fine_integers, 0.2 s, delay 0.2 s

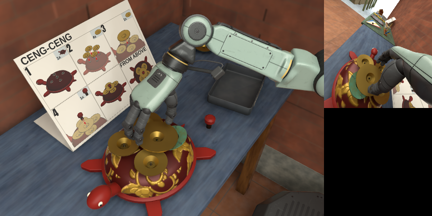R 591 336 140, 3 7 -100, 32 94 8, 87, tips 20 4 149, 31 109 150, 8 110 150, -14 48 80. Camera 298 768 741, 37 -60 -71, -85 -53 0
59138,33642,14022,5070,30795,1166,8673,1962,395,14896,3057,10943,15017,804,11012,14970,-1361,4822,7995

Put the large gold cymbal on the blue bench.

58783,32985,13809,472,31368,1610,11520,1927,-1327,14809,3064,12512,14960,804,12512,14970,-1361,4822,8005
